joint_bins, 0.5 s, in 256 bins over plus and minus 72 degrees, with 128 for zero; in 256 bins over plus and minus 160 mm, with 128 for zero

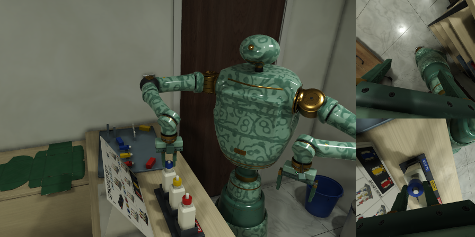R joints 97 44 -103 106 117 -94 -134, 447 -202 1027, 0 0 -100, -70 72 0, 34. L joints 46 74 -61 144 103 -108 101, 270 282 991, 0 0 -100, 0 -100 0, 110. Torso joints 407. Base. Camera 1215 376 1694, -74 -52 -42, -58 82 1

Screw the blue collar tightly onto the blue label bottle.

126 128 130 128 127 127 102 1 128 128 128 128 128 128 128 255 128 128 128 128
